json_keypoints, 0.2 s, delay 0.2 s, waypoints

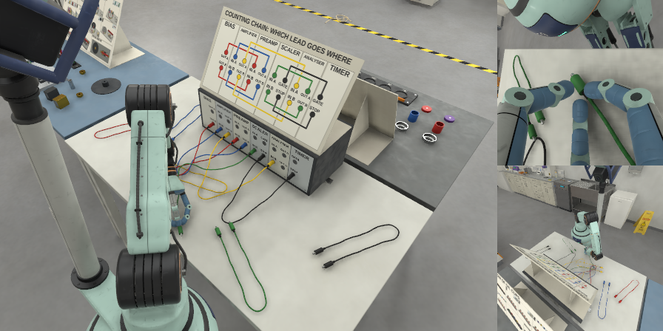R 186 221 21, -43 -72 -54, 28 47 -84, 13, tips 0 -16 146, 12 7 144, -12 7 145. Base. Camera -130 -355 925, 52 46 -72, 66 -75 0
{"arm": {"points": [237.8, 307.7, 86.5, 181.8, 213.2, 35.3, 191.1, 228.8, 7.3], "thumb": [0.0, -16.2, 145.7], "index": [12.0, 6.9, 144.4], "middle": [-12.2, 7.2, 144.7]}, "base": [0.0, 0.0, 0.000]}

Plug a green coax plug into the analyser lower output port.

{"arm": {"points": [236.8, 306.1, 82.3, 178.7, 209.6, 35.5, 191.0, 229.7, -0.9], "thumb": [0.0, -19.3, 147.0], "index": [17.3, 10.0, 146.7], "middle": [-17.1, 9.5, 146.8]}, "base": [0.1, -0.2, 0.000]}
